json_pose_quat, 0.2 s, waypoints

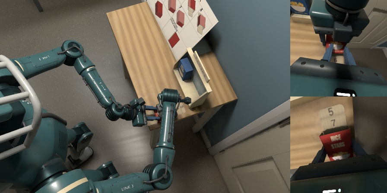R 531 -117 820, 0 2 -100, -28 -96 -1, 73. L 483 -108 861, 73 -38 -57, -47 -88 -1, 34. Base. Camera 254 -328 1935, 21 28 -94, 81 -59 0
{"right": {"position": [0.531, -0.117, 0.820], "rotation": [0.008, -0.990, 0.139, 0.003], "gripper": 0.073}, "left": {"position": [0.483, -0.108, 0.861], "rotation": [0.107, 0.859, -0.215, 0.453], "gripper": 0.034}, "base": [0.000, 0.000, 0.000]}

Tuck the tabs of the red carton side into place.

{"right": {"position": [0.531, -0.116, 0.819]}, "left": {"position": [0.483, -0.108, 0.858]}}
